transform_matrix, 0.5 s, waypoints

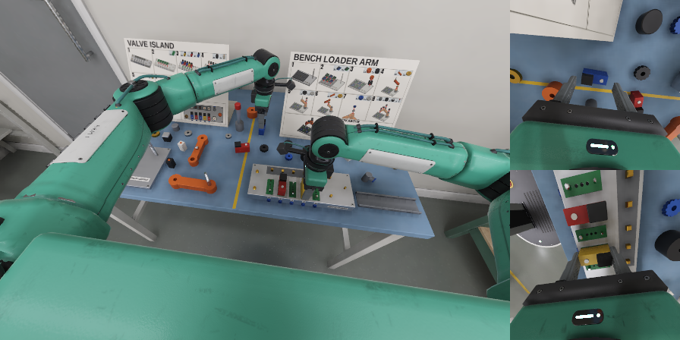R 442 -104 56, 0 1 -100, 100 0 0, 56. L 734 61 63, -1 0 -100, -100 5 1, 70. Base. Camera 129 10 547, 58 8 -81, 14 -99 0
right matrix: 0.003 1.000 0.002 0.442 1.000 -0.003 0.008 -0.104 0.008 0.002 -1.000 0.056; gripper: 0.056
left matrix: -0.052 -0.999 -0.007 0.734 -0.999 0.052 0.002 0.061 -0.001 0.007 -1.000 0.063; gripper: 0.070
base: 0.000 0.000 0.000

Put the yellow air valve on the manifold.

right matrix: 0.003 1.000 0.001 0.442 1.000 -0.003 0.009 -0.105 0.009 0.001 -1.000 0.057; gripper: 0.071
left matrix: -0.053 -0.999 -0.006 0.734 -0.999 0.053 0.002 0.061 -0.002 0.006 -1.000 0.046
